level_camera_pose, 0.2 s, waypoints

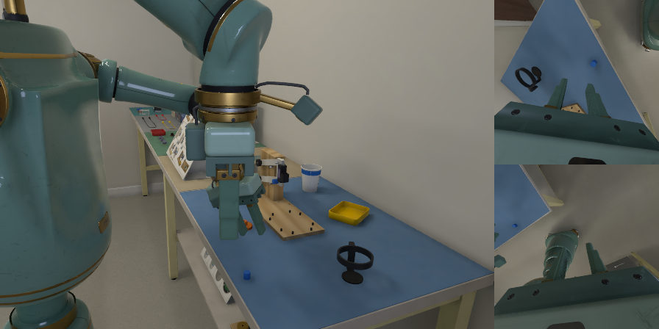R -19 186 374, 0 100 0, 9 0 -100, 36. L 16 361 681, 37 93 4, -83 31 47, 36. Base. Camera 486, 1 30 95, 100 -2 0
R495547343500600500509500400036 L504590420537593504417531547036 B500500500

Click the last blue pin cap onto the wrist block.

L503595420511599501418509557036
